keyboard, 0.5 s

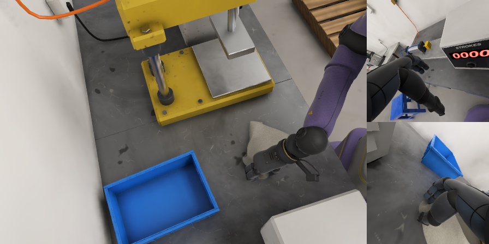R 136 853 255, 0 100 1, -99 0 -12, 36, tips 16 13 106, 26 65 106, 7 65 106. L 460 642 51, 3 100 7, 48 -8 88, 83, tips 17 11 104, 26 -92 107, 7 -92 107. Camera 868, -10 89 45, 99 11 0

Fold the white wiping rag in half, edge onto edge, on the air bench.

R> x16 thumb 0 5 0 index 0 -8 0 middle 0 -8 0
